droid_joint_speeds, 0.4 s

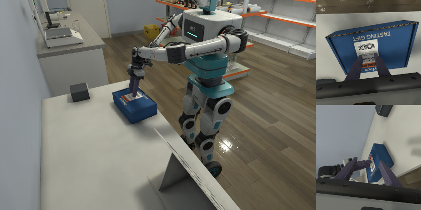R joints -57 73 18 124 15 14 -51, 415 -260 957, 74 62 -26, -21 -16 -96, 76. L joints 86 -2 -103 74 75 -76 89, 513 -55 885, 25 5 -97, -17 99 0, 40. Torso joints 405. Base. Camera 761 954 1522, -31 -75 -58, -92 39 -1

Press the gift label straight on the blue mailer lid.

[0.00, 0.00, 0.00, 0.00, 0.00, 0.00, 0.00, 0.22, -0.02, 0.02, -0.02, 0.19, -0.06, -0.03, 0.18, 0.68, 0.000, 0.000, 0.000, 0.000]
